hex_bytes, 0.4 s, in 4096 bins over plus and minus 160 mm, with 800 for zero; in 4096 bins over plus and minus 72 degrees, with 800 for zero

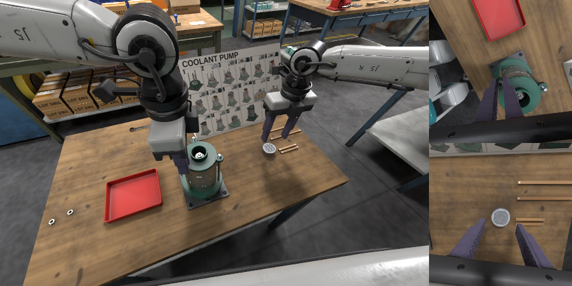R 207 419 377, 0 100 0, 98 0 21, 64. L -72 327 203, 0 100 0, -9 0 100, 12. Base. Head -7 50. Camera 513, 0 77 64, 100 0 0

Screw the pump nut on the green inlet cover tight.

80080080080080080080D7F27FF80780180B9B5F1C800800800800800
